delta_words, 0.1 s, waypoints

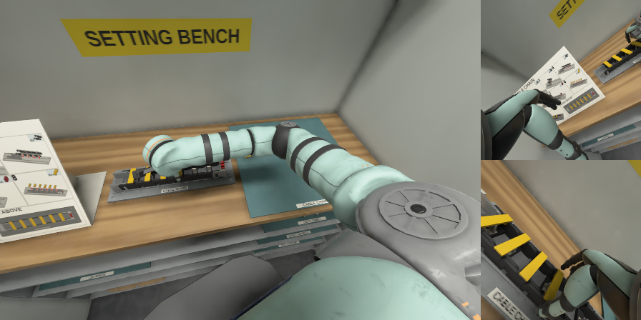R -180 488 346, 0 100 0, -20 0 98, 47, tips 13 -1 105, 12 80 105, 6 36 62. L -435 276 6, 0 100 -1, 49 -1 -87, 81, tips 13 10 103, 18 -89 104, 3 -90 105. Base. Head -29 47. Camera 540, 4 78 62, 100 -4 0

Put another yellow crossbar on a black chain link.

R up 22 away 4 tipaway 0 open 1t500500500i500500500m500500500 L right 0 cw 1 E503500
